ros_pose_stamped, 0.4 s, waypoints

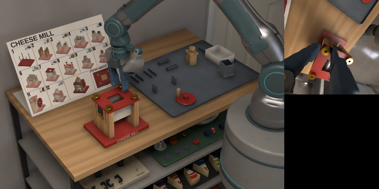R 461 321 154, -11 -2 -99, -96 -25 11, 34. Base. Camera -759 1073 1165, 67 -46 -59, -56 -83 1
pose: {position: {x: 0.4611, y: 0.3208, z: 0.1537}, orientation: {x: 0.790, y: -0.610, z: -0.035, w: 0.041}}
gripper: {position: 0.0338}
base: {forward: 0.0000, left: 0.0000, turn_left: 0.000}

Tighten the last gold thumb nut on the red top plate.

pose: {position: {x: 0.4668, y: 0.3123, z: 0.1537}, orientation: {x: 0.942, y: -0.332, z: -0.022, w: 0.051}}
base: {forward: 0.0000, left: -0.0002, turn_left: 0.000}
